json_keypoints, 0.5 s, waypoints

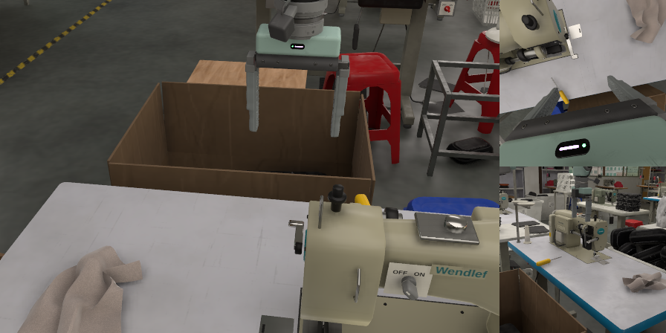R 773 155 273, 0 0 -100, 0 -100 0, 110. Base. Camera 1447 183 641, -83 -12 -55, -14 99 0
{"arm": {"points": [773.1, 154.5, 393.5, 773.1, 219.6, 273.5, 773.1, 89.6, 273.4]}, "base": [0.0, 0.0, 0.000]}

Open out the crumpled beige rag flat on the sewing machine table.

{"arm": {"points": [775.9, 133.8, 391.3, 783.5, 197.0, 270.6, 774.9, 67.3, 272.1]}}
